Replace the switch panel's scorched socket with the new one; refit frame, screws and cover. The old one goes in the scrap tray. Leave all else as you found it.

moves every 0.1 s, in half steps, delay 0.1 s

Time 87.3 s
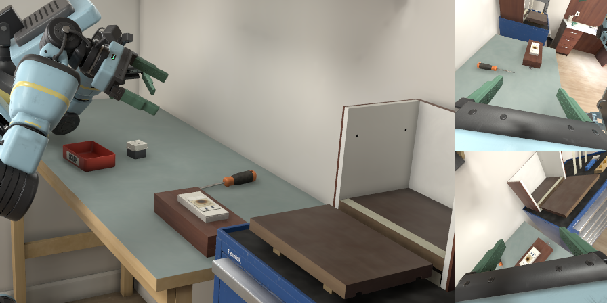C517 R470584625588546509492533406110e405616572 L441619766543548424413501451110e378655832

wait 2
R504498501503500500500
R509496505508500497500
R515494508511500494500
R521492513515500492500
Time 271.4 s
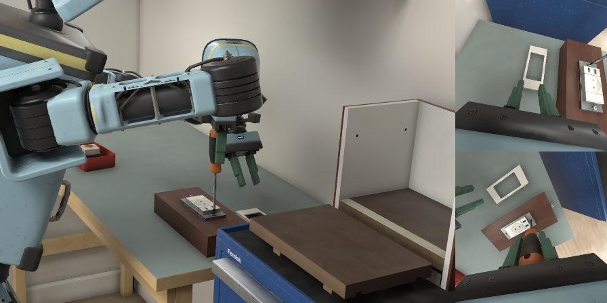C517 R499628658499600500520500402033e503568581 L521656696531577444412500452030e433615758

R498462506500474497500
R493480508498454499500
R492492515500432500500
R491500516499414502500e501508517
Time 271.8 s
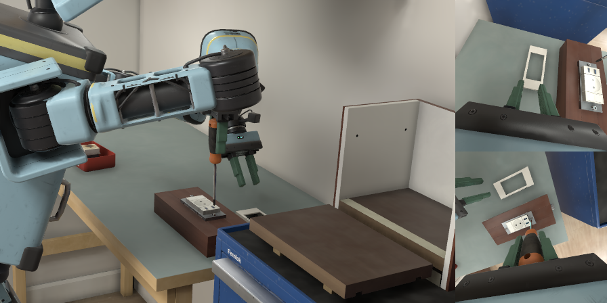C517 R499622658500600499533499406033e502565582 L521656696531577444412500452030e433615758

R490502518500406500500e500506521
R487500521500402500500e500508521
R487498521500400500500e500512521
R489500519500400500500e500510521
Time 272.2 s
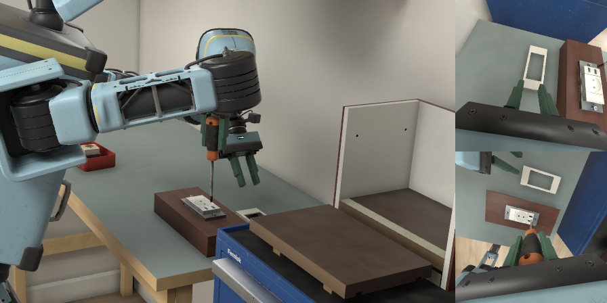C517 R497622663500600499588499453033e503567586 L521656696531577444412500452030e433615758

R489502519500402500500
R489502519500400500500
R487498521500400500500
R487500518499400502500
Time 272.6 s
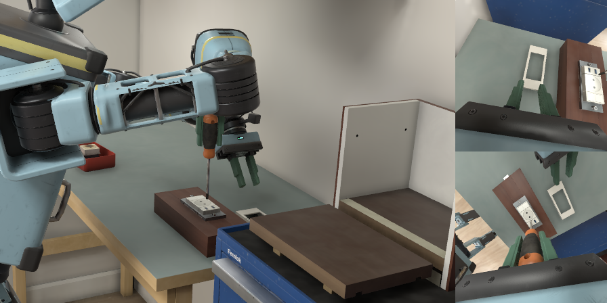C517 R494622667501600499597499525033e503570591 L521656696531577444412500453030e433616758

R489500519500400500500
R490500521500400500500
R487500521500402500500
R487500521500400500500
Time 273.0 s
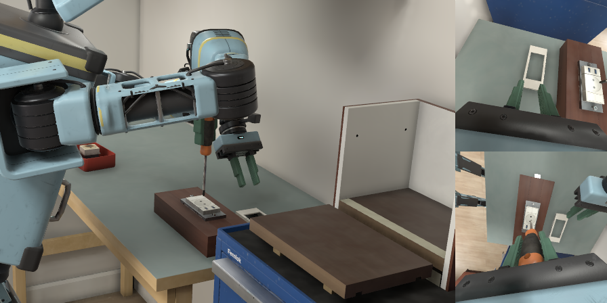C517 R492622671501600500554500584033e502572595 L521656696531577444412500452030e433616758

R489500519500400500500e496502520
R489500519500400500500
R489500519500400500500
R487500518500400500500
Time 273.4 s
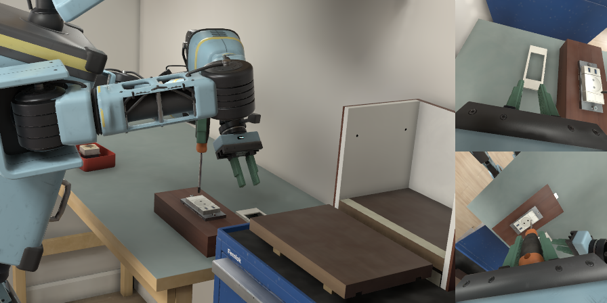C517 R489622675501600500491500600033e502574600 L521656696531577444412500452030e433616758

R487500518498402499500
R490500518498408499500
R491500516500420500500
R494504513500440500500
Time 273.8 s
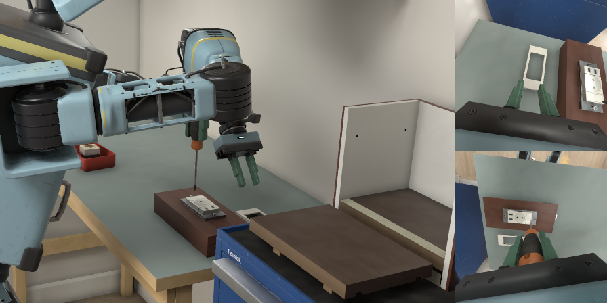C517 R487622679501600501426500568033e501576604 L521656696531577444412500452030e433616758

R496512507500464500500
R497516503500482500500
R499510502
hold
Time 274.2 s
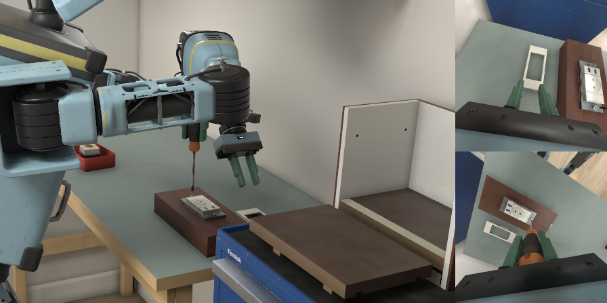C517 R485624682500600501406500534033e500578606 L521656696531577444412500452030e433616758

hold
R500502500
R500506500
R498512499
R498516499500504500500
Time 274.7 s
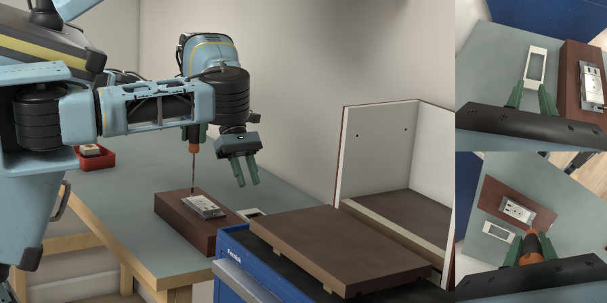C517 R485625682501600501406500534033e500578606 L521656696531577444412500452030e433616758

R499510502500530500500
R500504500500562500500
R499502502500590500500e499490502
R499502502500608500500
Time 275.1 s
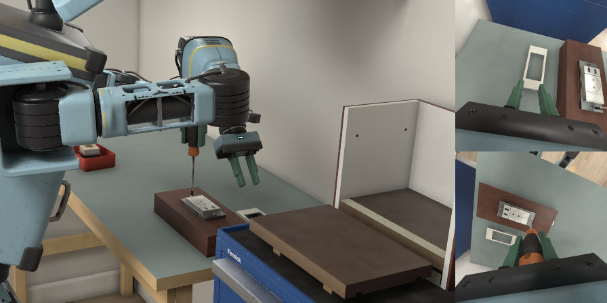C517 R485627682501600501416500554033e500579606 L521656696531577444412500452030e433616758

R499502502500614500500
R499502502500614500500
R499502502500616500500
R499504502502618501500
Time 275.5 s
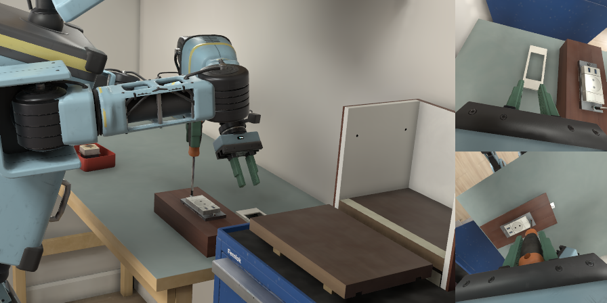C517 R485627682501600500483500599033e500577607 L521656696531577444412500452030e433616758

R499504502502620501500
R500504503502620501500
R500504503502620501500e497488503
R500504503502618501500
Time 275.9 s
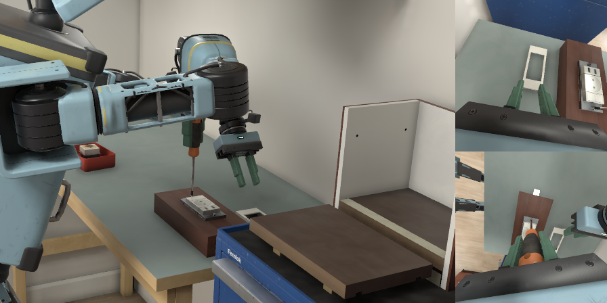C517 R485627682501600500557499582033e500576607 L521656696531577444412500453030e433616758

R500504503502618501500
R502504501502620501500
R502504501502620501500
R502504501502620501500
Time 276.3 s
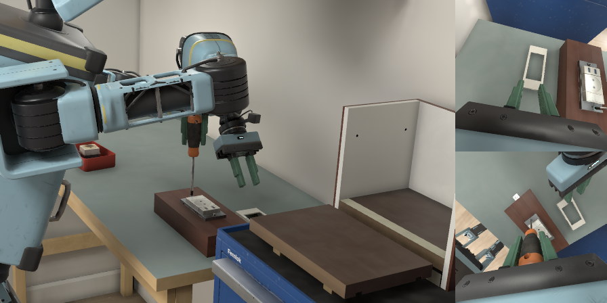C517 R486627682500600499600500496033e499573607 L521656696531577444412500452030e433616758

R502504501500620500500
R500504500500620500500e498484496
R500504500501620498500
R501504498503620500500
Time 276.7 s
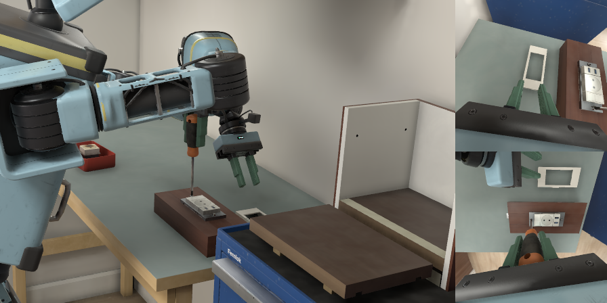C517 R486627682499600499559500419033e499571607 L521656696531577444412500452030e433616758

R501504498502620501500
R501504498502618501500
R500504500500604500500
R500504500500586500500
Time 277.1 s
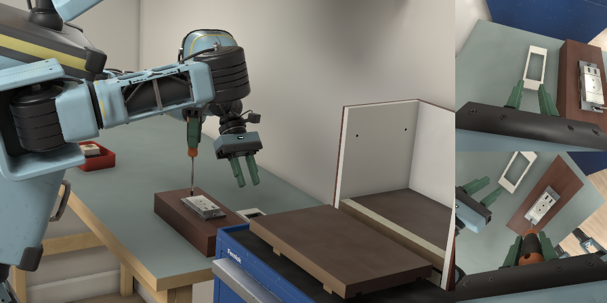C517 R486627682499600500474500404033e499568606 L521656696531577444412500452030e433616758

R500504500500554500500
hold
R500504500
hold
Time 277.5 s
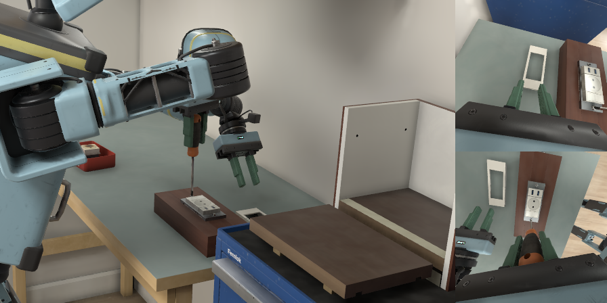C517 R486627682499600501436500423033e498566606 L521656696531577444412500452030e433616758

hold
R500498500501474498500
R502492501501440498500
R502490501500412500500
R500494503500392500500
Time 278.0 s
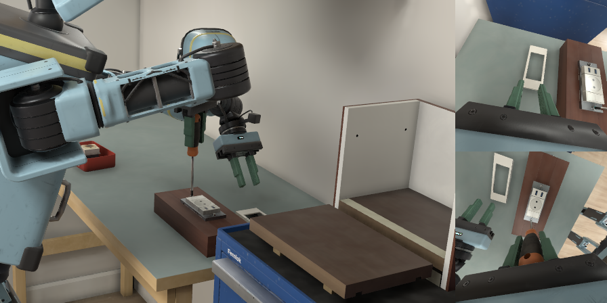C517 R486626682500600501454501411033e499567605 L521656696531577444412500452030e433616758

R499498504500382500500
R499500502498382499500
R499500502500382500500e500506503
R499500502500380500500
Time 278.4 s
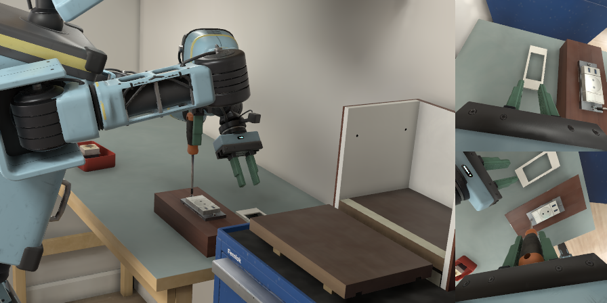C517 R486625682499600500535500406033e499570606 L521656696531577444412500452030e433615758

R499500502500380500500
R496500502500380500500
R497500500500380500500
R497500500500380500500
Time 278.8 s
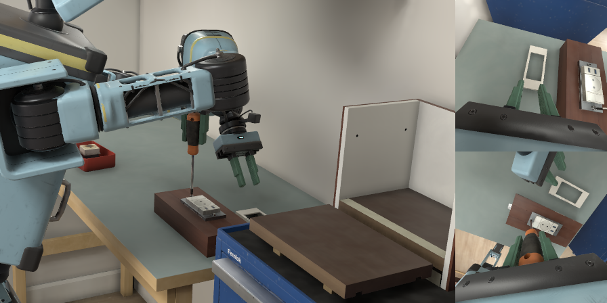C517 R486626683500600499591500459033e499572607 L521656696531577444412500452030e433616758

R497500500500380500500
R498500499500380500500
R498500499500380500500
R498500499500382500500
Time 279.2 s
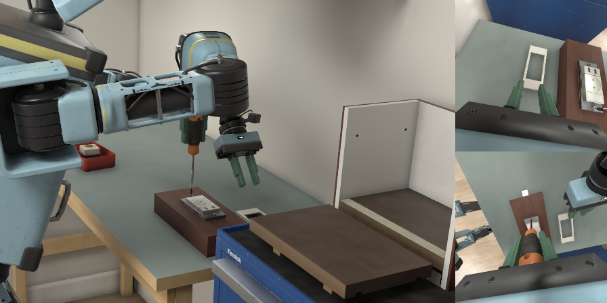C517 R485626683501600499583500555033e499575607 L521656696531577444412500452030e433616758

R498500499500382500500
R500500497498380499500
R500500497498382499500
R500500497500384500500
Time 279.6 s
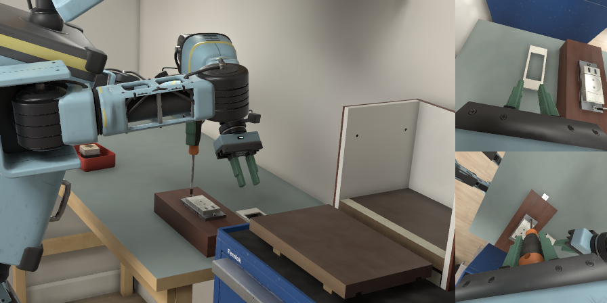C517 R485626682501600500509500600033e500577607 L521656696531577444412500452030e433616758

R501500498500386500500e502500494
R503500497500386500500
R501504498500396500500
R501510498500412500500
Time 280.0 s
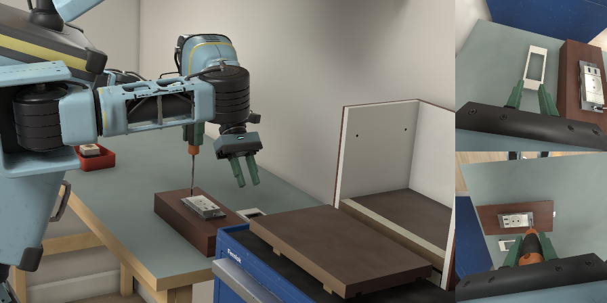C517 R485626682501600501430500572033e500578606 L521656696530577444412500453030e433616758

R501510498498460499500
R500506500499524502500
R499506502499574502500
R497504500500600500500
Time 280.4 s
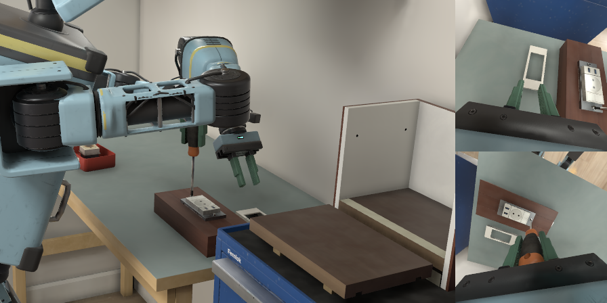C517 R485627682501600501413500550033e501579606 L521656696531577444412500452030e433616758

R497504500500612500500
R499504502499616502500
R500504503499618502500
R499504502500620500500
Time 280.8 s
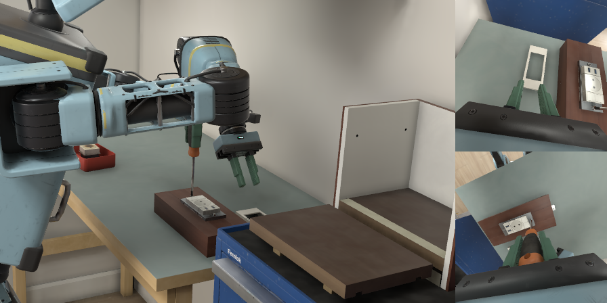C517 R485627682501600500474500596033e500578607 L521656696531577444412500452030e433616758

R499504502500622500500
R500504503502622501500e497490503
R500504503502622501500
R500504503500622500500
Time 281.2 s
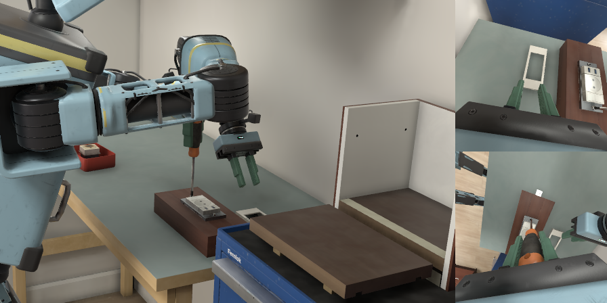C517 R485627682502600500549500587033e500576607 L521656696531577444412500452030e433616758

R500504503500622500500
R502506501502620501500
R502506501502620501500
R502504501502622501500
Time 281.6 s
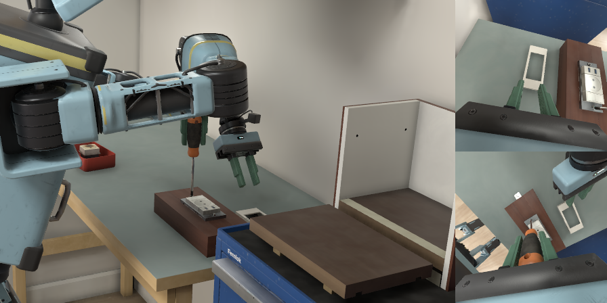C517 R485627683501600499600499505033e499575608 L521656696531577444412500452030e433616758

R500504500502622501500
R500504500502622501500e500486494
R500506500500622500500
R500506500500620500500
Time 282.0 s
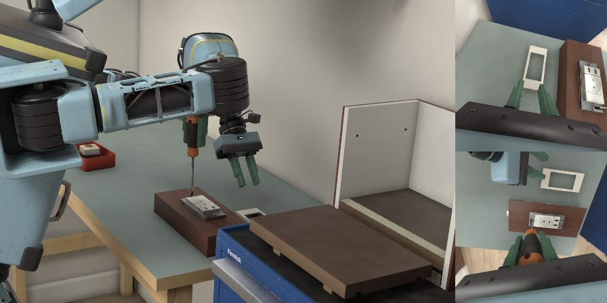C517 R486627682499600499566500425033e499573607 L521656696531577444412500452030e433615758

R501506498500618500500
R500506497502616501500
R500506497500610500500
R498506499500598500500
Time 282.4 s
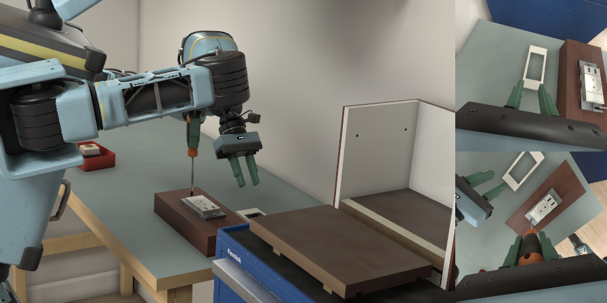C517 R486627682499600500486500401033e499570606 L521656696531577444412500452030e433615758

R498506499500576500500
R500506500500540500500
R500506500500514500500
hold
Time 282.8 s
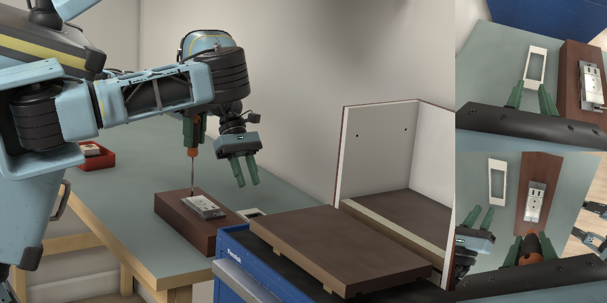C517 R485627682500600501437501422033e499568605 L521656696531577444412500452030e433615758

hold
R502498501500470500500
R502492501499434502500
R502490501500408500500
